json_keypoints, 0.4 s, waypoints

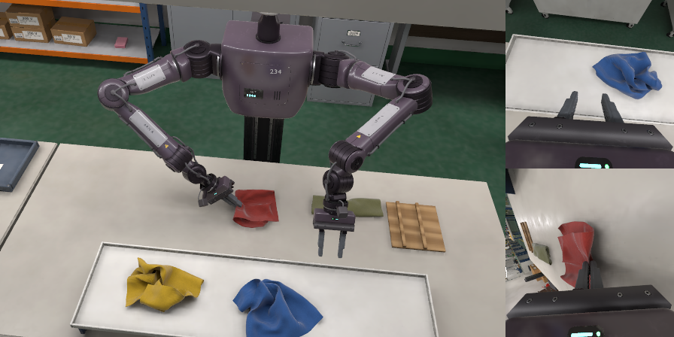R 333 -63 825, -1 70 -71, 1 -71 -70, 2. L 624 234 1003, 57 1 -82, 1 -100 0, 45. Base. Camera 1406 46 2130, -69 -4 -72, -9 100 3
{"right": {"points": [333.8, -147.7, 910.2, 332.6, -55.3, 832.8, 332.8, -71.2, 817.1]}, "left": {"points": [555.4, 232.7, 1101.2, 624.7, 201.4, 1002.9, 624.0, 265.9, 1003.0]}, "base": [0.0, 0.0, 0.000]}

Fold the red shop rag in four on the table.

{"right": {"points": [333.8, -145.1, 912.7, 332.4, -48.5, 839.5, 332.7, -72.9, 815.3]}, "left": {"points": [555.3, 232.8, 1101.3, 624.6, 201.4, 1003.0, 623.9, 265.9, 1003.1]}}
